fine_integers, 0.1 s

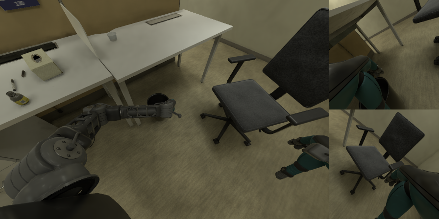R 495 -129 846, 0 0 -100, 100 0 0, 96, tips 15 -12 123, 21 106 124, 4 106 125, -13 107 122. L 556 357 482, 11 8 -99, -83 -53 -14, 96, tips 15 12 123, 21 -104 125, 4 -106 126, -12 -107 121. Base. Head 48 56. Camera 208 53 1166, 37 42 -83, 74 -67 0
49453,-12909,84610,-22216,-22213,0,9600,1493,-1204,12306,2112,10565,12424,394,10633,12532,-1255,10668,12163,55570,35695,48158,-26425,14478,-928,9600,1509,1203,12291,2072,-10395,12480,445,-10637,12567,-1230,-10717,12147,0,0,0,8378,9769

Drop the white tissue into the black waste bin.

done
